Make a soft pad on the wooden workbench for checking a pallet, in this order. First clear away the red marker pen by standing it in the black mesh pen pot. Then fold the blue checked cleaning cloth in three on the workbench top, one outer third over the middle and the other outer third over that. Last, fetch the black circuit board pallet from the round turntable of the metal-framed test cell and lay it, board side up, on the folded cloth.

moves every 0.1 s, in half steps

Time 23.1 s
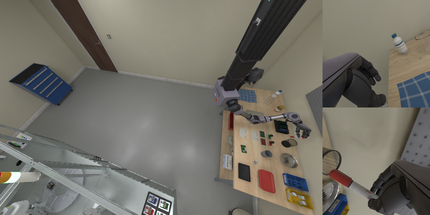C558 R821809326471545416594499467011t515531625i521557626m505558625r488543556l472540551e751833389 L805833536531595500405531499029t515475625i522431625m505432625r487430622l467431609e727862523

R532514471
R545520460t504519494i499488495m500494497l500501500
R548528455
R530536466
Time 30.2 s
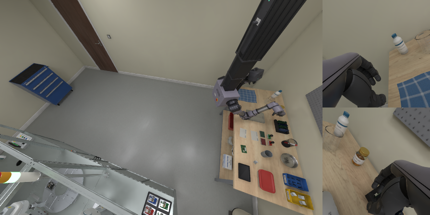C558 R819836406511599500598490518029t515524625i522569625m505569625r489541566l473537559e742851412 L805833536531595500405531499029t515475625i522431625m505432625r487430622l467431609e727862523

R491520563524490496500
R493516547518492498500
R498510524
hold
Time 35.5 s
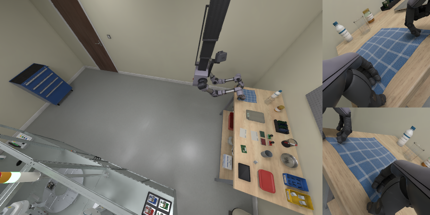C558 R763869495499600509599500512029t515525625i522569625m505569625r489541566l473537559e670849513 L778869545495600493420500560029t515475625i522431625m505432625r487430622l467431609e689849577

hold
R500500500 L498502501
R500504500 L498504501
R500506500 L500506500
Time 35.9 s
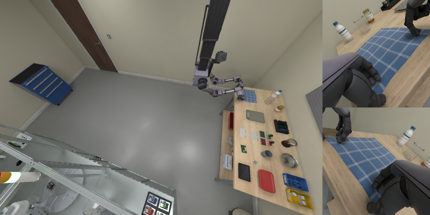C558 R763869495499600509599500512029t515524625i522569625m505569625r489541566l473537559e670849513 L778869545495600493420500560029t515475625i522431625m505432625r487430622l467431609e689849577

R500508500 L502508499
R500508500 L500508500m500499500
R498508501m500501501
Rm500502501 Lm500497501
hold
Lt499500500m500497501
Rt501503500i500498500m500500501 Lt499498500i500501500m500499501r500502500l500502500
Rt500506500i500495500m500496501 L498508501t500495500i500505500m500503501r500505500l501505500
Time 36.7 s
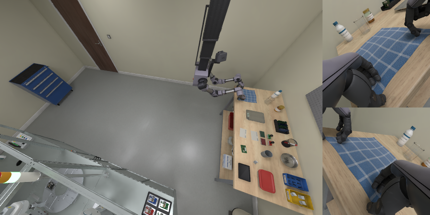C558 R764870495500600508599499512029t515524625i522569625m505567625r489541566l473537559e670849513 L779870545495600493420501560028t515475625i522431625m505433624r487431622l467431609e689849577

Lr500505500
Rt500506499i500495500m500496500 Lt500494500i500505500m500504501r500505500l501505500
Rt500505500i500495500m500495500 Lt500495500i500505500m500504501r500505500l501505500
Rt500505500i500495500 Lt500495500i500505500m500504500r500505500l501505500
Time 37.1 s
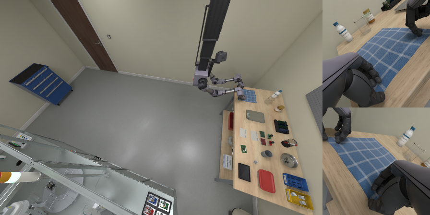C558 R764870495500600508599499512016t515532624i522562625m505563625r489541566l473537559e670850513 L779870544496600493420501560017t515469625i522438625m505437625r488438622l469438609e689849577

Rt500504500i500495500m500496501 Lt500495500i500505500m500505500r500505500l501505500
Rt500505500i500495500m500496501 Lt500495500i500505500m500505500r500505500l501505500
Rt500505500i499495500m500495500 Lt500494500i500505500r500505500l501505500
R494510500t500505500i499494500m500495500 L495510504t500494499i499505500m500505500r500506500l501505500
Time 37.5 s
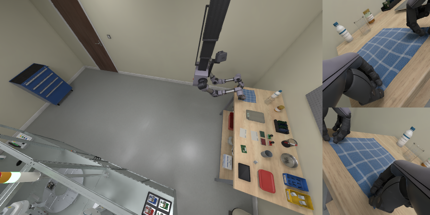C558 R764869495500600509599499512006t515537625i521556626m505559625r489541566l473537559e670850513 L779870544496600492420501560006t515463625i521444626m505441625r488444622l470444609e689849577

Rt500505500i499494500m500495500 Lt500494500i499506500r501506500l501506500
Rt500505500i499494499m500501500 Lt500495499i499506499m500499500r501506500l501506500
Rt500507500i499494498m500501500 Lt500494500i499506498r500505500
Lt500494499
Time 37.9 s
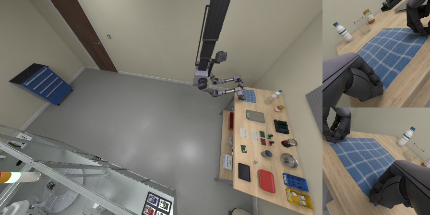C558 R764869495500600509599499512000t515541626i521552626m505558625r489541566l473537559e670850513 L779870544496600492420501560000t515459625i521448626m505442625r489451622l472451610e689849577

Rt501505498m500497500 L495510504t500497499i500504499m500500501r500500499l500499500
Rt501509496i499493498m500494499r500500498l500500499 Lt500492497i499507498m500503500r500500499l500500499
Rt502513495i499491497m500493498r500500497l500500497 Lt501489495i499508497m500504499
Rr500500497
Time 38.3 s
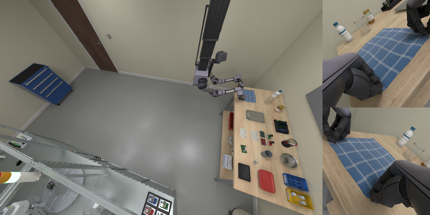C558 R764869495500600509599499512000t514543625i521550626m505556625r489541564l473537558e670850513 L779870544496600492420501560000t514456624i521449626m505442625r489452621l472451609e689849577

Rr500500497l500500497 Ll500500501
Rr500500497 Lt502491497
Rr500500497l500500498
R495506498r500501497l500501498 L495506504
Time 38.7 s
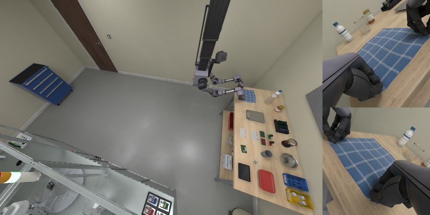C558 R764870495500600509599499512000t513543625i521550625m505555625r489541561l473537555e670850513 L779870544496600492420501560000t514455623i521449626m505443624r489452621l472451610e689849577

R501488497500506500500r500501497l500501498 L501486502500498500500
R509466497499510498500r500501497l500501498 L509466497499494498500
R528452494501512496500r500501498l500501498 L528452490499490496500
R545452490501514496500 L543452484497490497500
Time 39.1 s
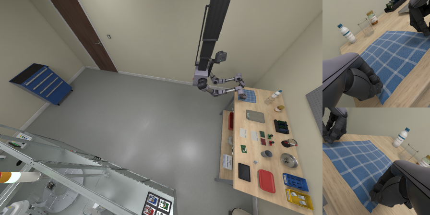C558 R765865495501600509600498507000t512543625i521549625m505553624r488542557l473539552e673847513 L780865544497600492418502558000t513455623i521449626m505444624r489452621l472451610e691846576

R554464485499514496500r500501499l500501499 L551464482496492495500
R558478484499512496500l500501499 L557478482498492494500
R559494481501512496500t503506498i500498499m500500499r500500501l500501500 L560494483498490494500i499506497r500497500l499496500
R563508480500512494500m500500499r500499503l500499502 L562506482496490495500
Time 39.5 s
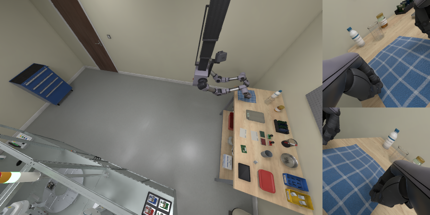C558 R779858491505600508600495496000t512543625i521550625m505553624r488543556l472540551e680837510 L794858539501599490414506551000t513455623i521449626m505444624r489452621l471451610e699837576

R556524480500514494500t503506498i500498499m500499500r500498504l500499503 L556524484496490495500
R547536483500514494500t503505499i500499500m500500501l500499503 L548536487497490492500t503498500i500504499m500500501l500499500
R531544487500514494500t503504499i500501500m500501501r500499503l500499503 L533544492497490492500t502499499i500503499
R516542492500510494500t502503499i500501500r500500503l500499503 L520542497496492495500t502499499
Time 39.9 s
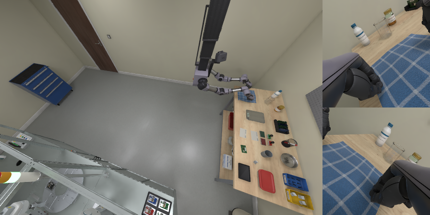C558 R789864487509599508599492488000t513542625i521550625m505554625r488541560l473539554e684831506 L804864536505599488412510546000t513455624i521447626m505444625r489449621l471448610e704830576

R505528496499506496500r500500503 L508528499
R502510499t502503499i500501500l500500502 L502510499499498498500
Rt502504499i500501500m500499500l500500501
Rt502504498
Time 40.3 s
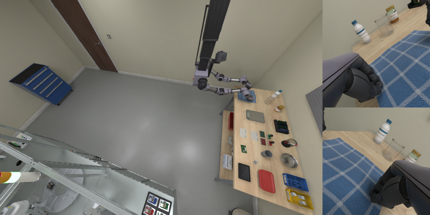C558 R791868487511599507598490484000t512541625i521549625m505554625r489541563l473538557e684831507 L806868536507599487410512543000t513456623i521448626m505444625r489449621l471448610e704830576

Rl500500499 L498500501
hold
Rt502505499r500500499l500500499
R494490500t502503499i500504501m500501500 L496490501t501500500i500501500m500499500r500498501l500499500
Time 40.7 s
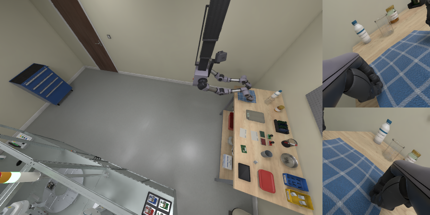C558 R791868487511599507598490484000t512541624i521549625m505554625r489541563l473538557e684831507 L806868536507599487410512543000t513456623i521448626m505444625r489449621l471448610e704831576

R486472503t502494500i501512502m500507500r500500501l500500501 L489472504t501508501i501493501m500494500r499491501l498492500
R467462508501498502500t501485500i502519501m500513500r500499503l500500503 L472464510501502504500t501517501i501486501m500489500r499486500l498488500
R441466513501496508500t501483500i502520500m500513500r500499503 L449468523505504507500t501518500i502484500m500489500l497486500
R421472516502492512500 L430474531506506511500r499490500
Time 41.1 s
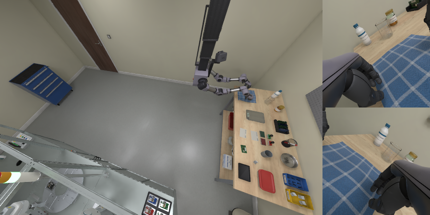C558 R783861488509599507599492485021t514529624i522564626m505565625r489540565l473538559e680837509 L799861539505599488411510544021t514471624i522435626m505434625r488437621l468436610e700836576

R409476518503490514500r500500501 L419476535507508513500t500506500l499494500
R414484514502488512500t501499500i500501500 L425482533507510513500t500502500
R428492511501482508500 L431490533505514509500
R446502509499478504500 L444500528504516505500t501499500i500501499
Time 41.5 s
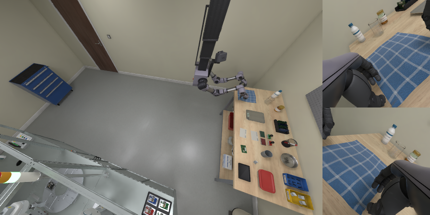C558 R767858491502600509600498492031t514524624i523570626m505569625r489540566l473538559e674846514 L785858545498600491413502549030t514476624i522430626m505431625r487431622l467430610e693845576

R460506506499480504500t501501500i500499499 L459504521503516503500
R475504502501486502500 L475504513501512504500
Rt500501500 L491502505
hold
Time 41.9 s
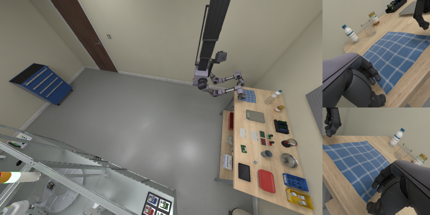C558 R759858492500600509600499505029t515525624i522569625m505569625r489540566l473538559e671849513 L777858549495600493418500557029t515475624i522432625m505431625r487431622l467430610e691848578

R500502500501500502500
hold
R506506504500498500500 L502506495500502500500
R514516510500494500500 L505516483500504500500
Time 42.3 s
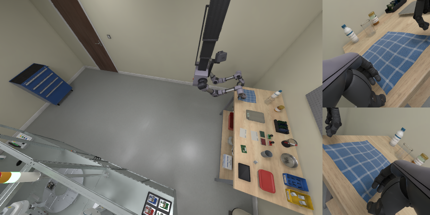C558 R760859492500600509600500505029t515525624i522569625m505569625r489540566l473538559e671848513 L777859549495600493418500558029t515475624i522432625m505431625r487431622l467430610e691848578

R518528515501492502500 L508526474500504500500
R518536515501492502500 L509536471500504500500
R515538512500492500500 L507540478499504498500
R506534506 L503536490
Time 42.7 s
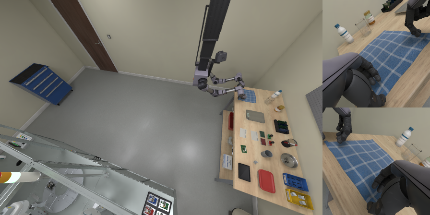C558 R763866495498600509599501512029t515525624i522569625m505569625r489540566l473538559e672848513 L779866544495600493420500560029t515475624i522432625m505431625r487431622l467430610e690847576

R501524502 L501526497
R500512500
hold
hold
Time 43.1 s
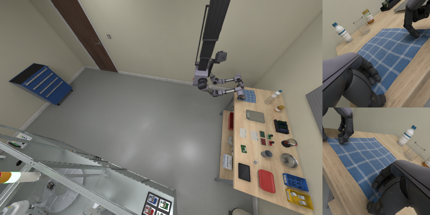C558 R764869496498600509599501512029t515525624i522569625m505569625r489540566l473538559e671849513 L779869543495600493420500561029t515475624i522432625m505431625r487431622l467430610e689848577

hold
L498502501
R500504500 L500504500
R500508500 L500508500
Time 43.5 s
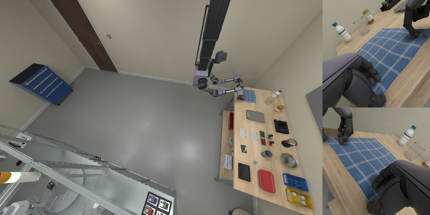C558 R764869495498600509599501512029t515525624i522569625m505569625r489540566l473538559e671849513 L779869543495600493420501560029t515475624i522432625m505431625r487431622l467430610e689849577

R498508501 L500508500
R498510501m500501501 L498508501
Ri500500501
R496508499m500502502
Rm500503502 Lt500500501m500497502
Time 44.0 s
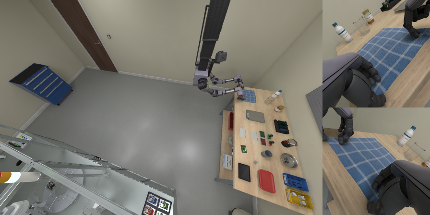C558 R764870496499600509599500512028t515525624i522569626m505567624r489540566l473538559e670849513 L779870543496600493420501560028t515475624i522432625m505433624r487431622l467430610e689849577

Rm500503502
Rt500503500i500496499m500499501 Lt500498500i500502500m500501501r500504500l501504500
Rt500504500i499494499m500497501 L496508501t500495500i500504500m500504501r500505500l501505500
Rt500504500i499495500m500497501 L496508501501500502500t500494500r500506500l501506500
Rt500504500i500496500m500497501 Li500504500m500504500r500506500l501506500
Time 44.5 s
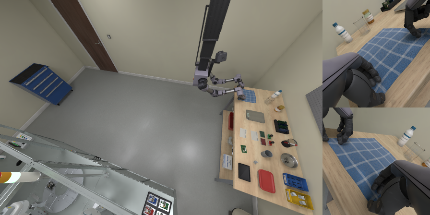C558 R764870495499600509599500512021t515528624i522564625m505565624r489540566l473538559e670849513 L779870543496600493420501560021t515471625i522435625m505436625r488436622l468435610e689849577

Rt500504500i500496500m500497501 Lt500496500i500504500m500504500r500506500l501506500
Ri500495500m500497501 Lt500495500i500504501m500504501r501506500l501506500
Rt500503500m500497501 L494510502t500495500i500504500m500504501r501506500l501507500
Rt500504500i500495500m500502501 Lt500495500i499505500m500504501r501506500l501507500
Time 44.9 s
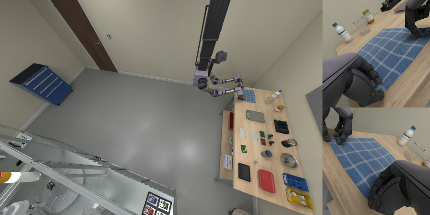C558 R764870495499600509599500512013t515532624i521559625m505561625r489540566l473538559e670849513 L779870543496600493420501561011t515466625i522440626m505440625r488444622l470443610e689849577

Ri500495500 Lt500495500i499506500m500500501r501506500l501507499
Rt500504500i500495500 Lt500495500i499505500m500498500r501506500l501506499
Rt500504500i499495500 L495510504t500494499i499506499r501506499
Rt500504500i499494499 Lt500494500i499506500
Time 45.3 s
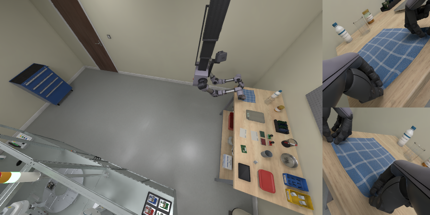C558 R764870496499600509599500512006t515537624i521554626m505562624r489540566l473538559e670849513 L779870543496600493420501561003t515461625i521446626m505440625r489451622l471451609e689849577

Rt500504500i499493499 Lt500494500i499506500
Rt500504500 L496508501t500493500i499506499
Rt500505500i500496499 Lt500493498m500502500r500498500l500498500
Rt500503499m500501501 Lt500488496i499508498m500504500r500499500l500499500
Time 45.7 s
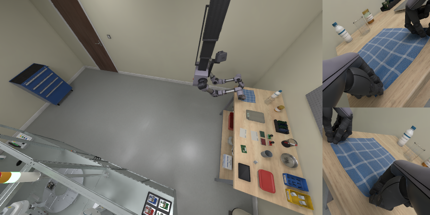C558 R764870495499600509599500512004t515539625i521553626m505563624r489540566l473538559e670849513 L779869543495600493420501560001t515459626i521448626m505439625r489453621l472451609e689849577

Rt501508498i499493498m500498500r500500499l500500499 Lt501485494i499510496m500505499
Rt501512496i499490497m500495499r500500497l500500497 Ll500501500
hold
Rr500500497l500500498 Lt503488496
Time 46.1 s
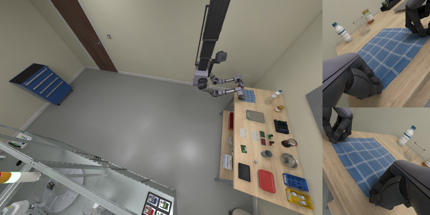C558 R764870495499600509599500512001t515540625i521553626m505559624r489540564l473538557e671849513 L779870543495600493420501560000t513456624i520452625m505443624r489452621l471451609e689849577

Rt501512496r500500497l500500498
Rt501512496i499490497r500500497l500500498
Rr500500497l500500498
R496508501r500501497l500501498 L497506503
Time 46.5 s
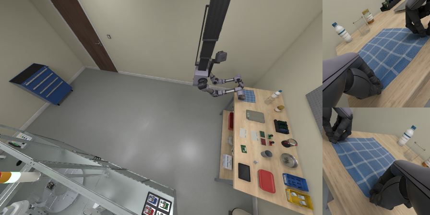C558 R764870495499600509599500512000t514540625i521552626m505558624r489540560l473538554e671849513 L779870543495600493420501560000t512456625i520452625m505443624r489452621l472451609e689849577

R498498501500502500500r500501497l500501498 L499496503500498500500
R500488500500504500500l500501498 L501488502
R506480498499506498500r500501498l500501498 L504480499499496498500
R510476499499506498500 L507476495
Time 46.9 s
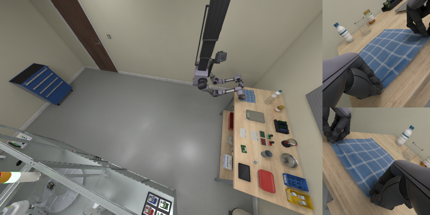C558 R764868496499600509600500510000t513541624i521552626m505558624r488541557l472539552e671848514 L779868543496600493420501560000t512457625i520452625m505443625r489452621l472451609e689848576

R510478499499504498500r500502499l500501499 L509476495499496498500
R510480499499504498500 L509480497499496498500
R506488500 L508488497
hold
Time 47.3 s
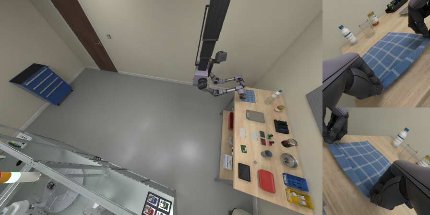C558 R766863495501600509600499506000t513541624i521552626m505558624r488543556l472540551e673846514 L781863542497600492418502557000t512457625i520452625m505443625r489452621l472451609e691846575

hold
hold
hold
R514486497501504497500 L513488493497498499500
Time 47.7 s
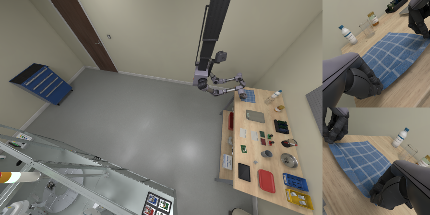C558 R766863495501600509600499506000t513541624i521552626m505558624r488543556l472540551e673846514 L781863542497600492418502557000t512457625i520452625m505443625r489452621l472451609e691846575

R527474492501506496500 L526476489497496497500
R540470488501508496500 L540470486496494495500
R548476485501510496500 L545476484498492494500
R552486484499510496500 L550486484498492494500
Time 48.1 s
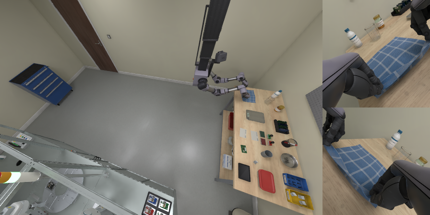C558 R773858493504600509600496501000t513541624i521551626m505558624r488543556l472540551e678841511 L788858540500599490416506554000t512457625i520452625m505443625r489452621l472451609e696840575

R552494484498510494500 L552494484496492495500
R552504484500510494500 L552504486496492495500
R550516484500512494500 L550516486498492494500
R545528484500512494500 L545528488498490494500
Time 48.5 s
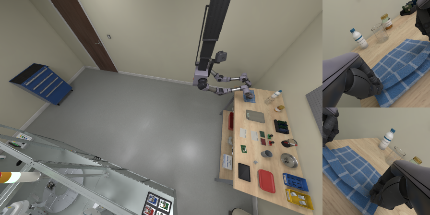C558 R786859489508599508599493493000t513541624i521551626m505558624r488543556l472540551e683833508 L800859536504599488413509548000t512457625i520452625m505443625r489452621l472451609e703832575

R536536487500512494500 L537536491496490495500
R522540490499512496500 L526540495496492495500
R513536493499510496500 L513536500498494494500
R505524496 L504522501499496496500
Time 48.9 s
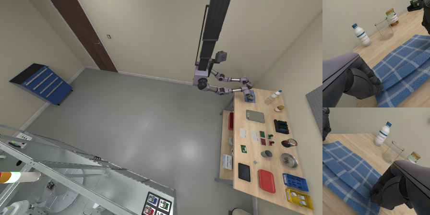C558 R792866487511599507598490485000t513541624i521551626m505558624r488543556l472540551e685830507 L806866535508599486411513543000t512457625i520452625m505443625r489452621l472451609e704829575

hold
R500500500499500498500
hold
hold
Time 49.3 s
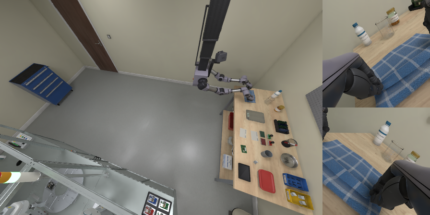C558 R792867487512599507598489484000t513541624i521551626m505558624r488543556l472540551e684831507 L807867534509599486410514542000t512457625i520452625m505443625r489452621l472451609e704830575

R500500500
Rt503508497i500494498m500501500r500499501l500500501 Lt504491497i500503499m500500499r500498501l500498501
Rt502498499i501507501m500505501r500498505l500498504 Lt504503499i501492501m500495500r499490501l499493501
Rt502487500i501514500m500509501r500497507l501498506 Lt503515500i502484502m500490501r499483501l497484501
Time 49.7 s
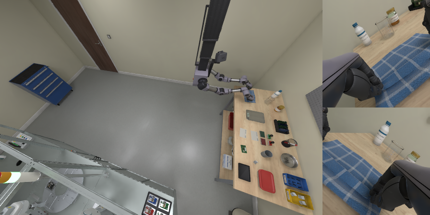C558 R792867487512599507598489484003t513539624i521553626m505561624r488541559l473539554e684831507 L806867534509599486410514542000t513459624i521449626m505440624r489446622l471446610e704830575

Rt502485500i502517500m500509501r500499505 Lt503518500i502481500m500490501r498482500l496482500
Rt501487500i501514499m500506501r500499506l500499505 Li501485499l498489500
Rt500494500i501507499 Li501492499m500497500l499494499
hold
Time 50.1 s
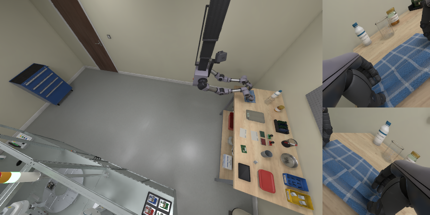C558 R792867487512599507598489484029t515525624i522569626m505569625r489540566l473538559e684831507 L806867534509599486410514542028t515475624i522431626m505431625r487431622l467431609e704830575

hold
hold
hold
R508500497500500494500 L509500497499500496500
R521498493499500485500 L523500492497500491500
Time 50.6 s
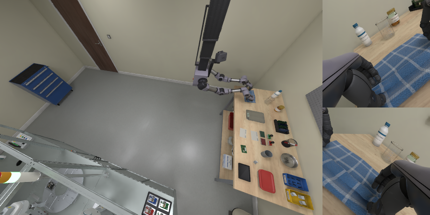C558 R793867487516599507598486484030t515525624i522569625m505569625r489540566l473538560e684831507 L808867534511598485411516542029t515475624i522431625m505431625r487431622l467430609e704829575

R530498489498500482500 L531498491495500487500
R533496490496500482500 L533496490493500486500
R533498490496500482500 L533498490492500484500
R531500491497500480500 L531498491491498482500
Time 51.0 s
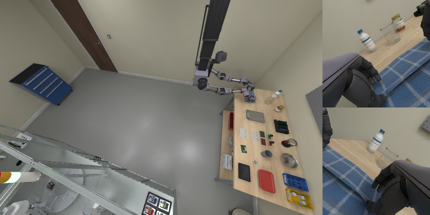C558 R801866484529596504595472485030t515525624i522569625m505569625r489540566l473538560e685828505 L816867532522596481413528541029t515475624i522431625m505431625r487431622l467430609e707825576

R522480490 L522480496493498487500
R507452489 L512452504499500496500
R491438493501500508500 L497440510505500507500
R469454503503502520500 L474454516509498518500
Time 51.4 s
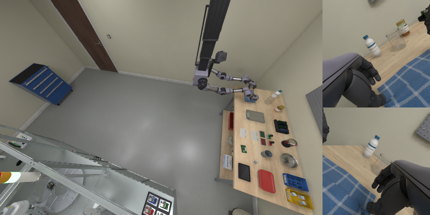C558 R801857482528596504595473485030t515525624i522569625m505569625r489540566l473538560e686826504 L817857533522596481413528540029t515475624i522431625m505431625r487431622l467430609e709822576

R451470511506504528500 L454470519511496524500
R441482513507504531500 L442482523513496529500
R445486511504502530500 L448486521512498528500
R457492509505502526500 L459492517510498522500
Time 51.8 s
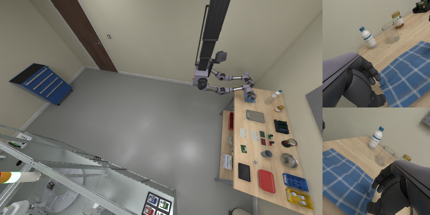C558 R788853485508599508598494481030t515525624i522569625m505569625r489540566l473538560e686827506 L805853538504599489408508540029t515475624i522431625m505431625r487431622l467430609e706825575

R473498508504502518500 L472498512508498516500
R486500503501500510500
L498500501
hold
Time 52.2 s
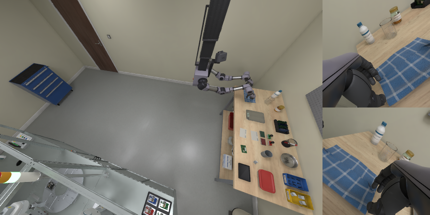C558 R785853486502600509598500481030t515525624i522569625m505569625r489540566l473538560e686827506 L802853539499600492408502539029t515475624i522431625m505431625r487431622l467430609e706825574

hold
B505500499
B518502497
B534504495
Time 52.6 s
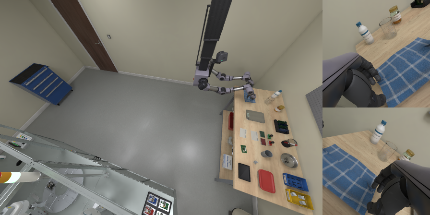C558 R789854484501600509598501480030t515525624i522569625m505569625r489540566l473538560e689827505 L806854537498600492408501540029t515475624i522431625m505431625r487431622l467430609e709825574

B546506493
B549506492
L502498499 B543506493
B531504495
